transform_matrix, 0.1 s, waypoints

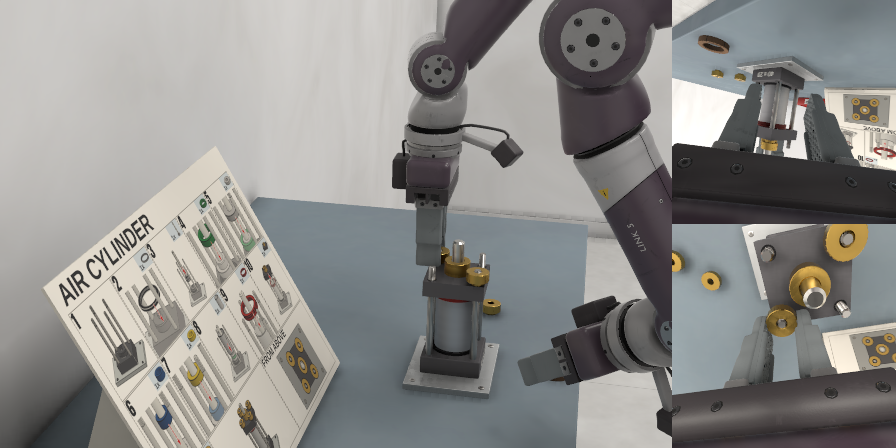R 521 -28 140, -1 0 -100, -15 99 0, 25. L 350 90 80, 66 -48 -58, 59 81 0, 42. Base. Camera 173 1162 633, 34 -87 -35, -93 -37 1
right matrix: -0.988 -0.152 -0.008 0.521 -0.152 0.988 0.003 -0.028 0.008 0.004 -1.000 0.140; gripper: 0.025
left matrix: -0.467 0.591 0.658 0.350 0.339 0.807 -0.484 0.090 -0.817 -0.003 -0.577 0.080; gripper: 0.042
base: 0.000 0.000 0.000

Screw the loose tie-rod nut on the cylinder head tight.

right matrix: -0.672 0.740 -0.011 0.519 0.740 0.672 0.001 -0.037 0.008 -0.008 -1.000 0.140; gripper: 0.000
left matrix: -0.465 0.589 0.661 0.350 0.335 0.808 -0.484 0.090 -0.819 -0.003 -0.573 0.080
